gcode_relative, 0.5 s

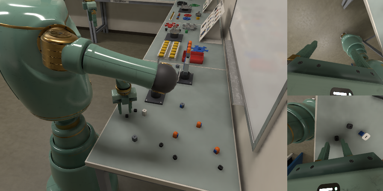R 272 -145 45, 0 1 -100, 97 -23 0, 36. L 292 438 304, 0 0 -100, 0 -100 0, 110. Base. Camera 46 -850 711, 33 72 -61, 91 -42 0

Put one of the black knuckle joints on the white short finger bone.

T1 G91 G1 X5.6 Y-0.9 Z-26.7 A-0.1 B0.2 C-8.9 S36.3
